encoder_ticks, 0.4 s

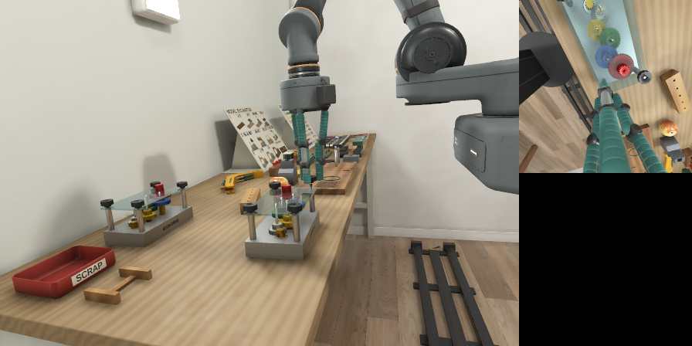R joints 27 -28 10 142 -7 32 -121, 423 -65 911, 0 1 -100, 92 39 0, 24. Torso joints 744. Base. Camera 268 638 1062, 35 -92 -19, -94 -34 -8
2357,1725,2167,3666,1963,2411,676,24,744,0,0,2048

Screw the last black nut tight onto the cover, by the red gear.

2357,1725,2178,3671,1969,2393,681,0,744,0,0,2048
